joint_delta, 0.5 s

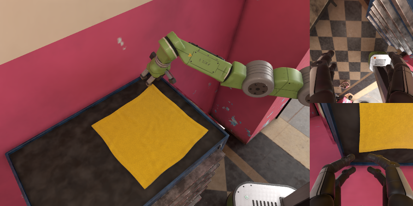R joints 8 44 31 37 131 110 85, 742 -354 1013, 31 -28 -91, 67 74 0, 29, tips 19 -23 147, 18 22 147, -18 23 147, -18 -23 147. L joints 24 38 71 9 73 -162 139, 575 419 1107, 0 0 -100, 0 -100 0, 126, tips 18 74 147, 18 -74 147, -18 -74 147, -18 74 147. Torso joints 707. Camera 650 323 1722, 7 -60 -79, -99 -11 -1

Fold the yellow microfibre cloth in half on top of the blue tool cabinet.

R495500460502523450538501t500500500i500500500m500501500r500500500
